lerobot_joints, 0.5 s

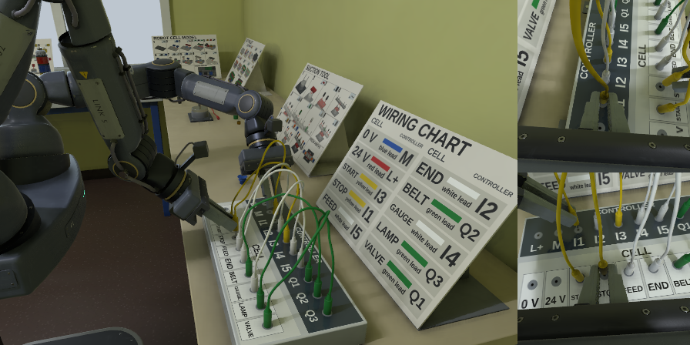R joints -13 40 -9 132 26 -40 -24, 485 -172 864, 72 -4 -69, -5 -100 0, 11. L joints 9 84 63 63 -57 53 -46, 592 -124 867, 3 -64 -77, -100 -5 0, 10. Torso joints 505. Base. Camera 387 -801 1267, 22 88 -42, 97 -25 0
{"right_j1.pos": -13.2, "right_j2.pos": 39.8, "right_j3.pos": -9.2, "right_j4.pos": 131.8, "right_j5.pos": 25.7, "right_j6.pos": -40.0, "right_j7.pos": -24.3, "right_grip.pos": 10, "left_j1.pos": 9.3, "left_j2.pos": 84.3, "left_j3.pos": 62.9, "left_j4.pos": 63.0, "left_j5.pos": -57.0, "left_j6.pos": 53.5, "left_j7.pos": -45.8, "left_grip.pos": 9, "t1.pos": 505.1, "forward.pos": 0.0, "left.pos": 0.0, "turn_left.pos": 0.0}

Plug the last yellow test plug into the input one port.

{"right_j1.pos": -12.5, "right_j2.pos": 41.2, "right_j3.pos": -8.9, "right_j4.pos": 131.6, "right_j5.pos": 24.7, "right_j6.pos": -41.1, "right_j7.pos": -23.4, "right_grip.pos": 0, "left_j1.pos": 9.5, "left_j2.pos": 84.8, "left_j3.pos": 62.5, "left_j4.pos": 63.1, "left_j5.pos": -57.1, "left_j6.pos": 52.9, "left_j7.pos": -46.1, "left_grip.pos": 0, "t1.pos": 505.1, "forward.pos": 0.0, "left.pos": 0.0, "turn_left.pos": 0.0}
